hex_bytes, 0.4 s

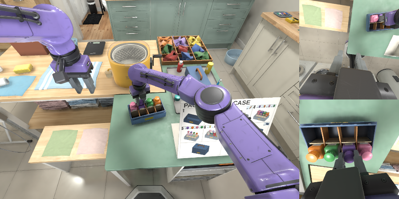R -50 604 459, 0 100 0, -90 0 -43, 26. L -226 352 323, 0 100 0, 100 0 0, 35. Base. Head 0 52. Camera 702, 0 79 62, 100 0 0

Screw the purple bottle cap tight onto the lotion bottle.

8097F080D80B7EE94AFFF800800800800800800A15800800800800800
